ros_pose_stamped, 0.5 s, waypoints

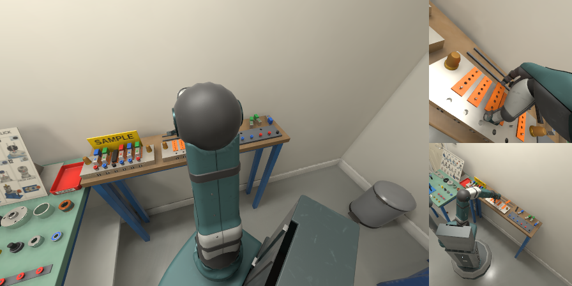R 447 -286 52, -1 -1 -100, 80 -60 0, 46, tips 15 5 124, 15 88 125, 6 45 64. Base. Head -53 44. Camera -10 107 600, 43 -57 -69, -80 -60 0
pose: {position: {x: 0.4474, y: -0.2856, z: 0.0522}, orientation: {x: 0.895, y: 0.446, z: -0.007, w: 0.002}}
gripper: {position: 0.0459}
thumb: {thumb_x: 0.0148, thumb_y: 0.0054, thumb_z: 0.1242}
index: {index_x: 0.0153, index_y: 0.0878, index_z: 0.1251}
middle: {middle_x: 0.0063, middle_y: 0.0447, middle_z: 0.0645}
base: {forward: 0.0000, left: 0.0000, turn_left: 0.000}
head: {pan: -0.924, tilt: 0.768}

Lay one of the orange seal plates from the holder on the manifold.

pose: {position: {x: 0.4468, y: -0.2860, z: 0.0477}, orientation: {x: 0.896, y: 0.444, z: -0.006, w: 0.000}}
gripper: {position: 0.0309}
thumb: {thumb_x: 0.0150, thumb_y: 0.0135, thumb_z: 0.1242}
index: {index_x: 0.0151, index_y: 0.0800, index_z: 0.1251}
middle: {middle_x: 0.0063, middle_y: 0.0447, middle_z: 0.0644}
